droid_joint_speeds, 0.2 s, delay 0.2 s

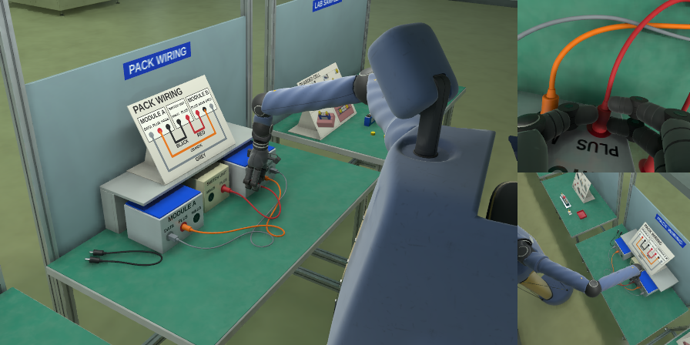R joints 93 66 -115 68 -63 8 4, 769 -800 50, 10 -2 -99, 0 100 -2, 10, tips 0 -18 159, 15 14 160, -15 14 161. Torso joints 806. Base. Camera -49 917 1124, 38 -80 -47, -90 -43 1

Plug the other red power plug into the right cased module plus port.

[0.17, 0.17, 0.06, 0.25, -0.19, -0.11, 0.02, 0.90, 0.000, -0.090, 0.036, 0.000, 0.087, 0.023, 0.000, 0.094, 0.025, 0.001, 0.000, 0.000, 0.00]
